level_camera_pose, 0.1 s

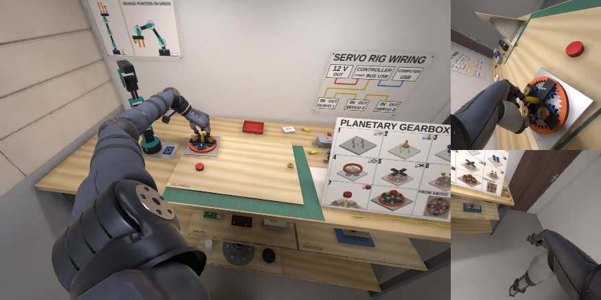R 534 278 -218, 0 100 0, 79 0 62, 96, tips 15 -12 123, 21 106 124, 4 106 125, -13 107 122, -28 104 102. L -107 490 697, 9 96 26, -95 1 31, 15, tips 15 -27 124, 15 -69 125, 7 -44 71, -10 -41 63, -21 -39 58. Base. Head 52 40. Camera 546, 0 64 77, 100 0 0
R634570196500600500579500562096t500500500i500500500m500500500r500500500l500500500 L473623424509596526405501531015t500500500i500500500m500500500r500500500l500500500 B500500500 E500500

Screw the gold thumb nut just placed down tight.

R633570196 L473622424509596526405501531017t500501500i500499500m500500502r500500502l500500501
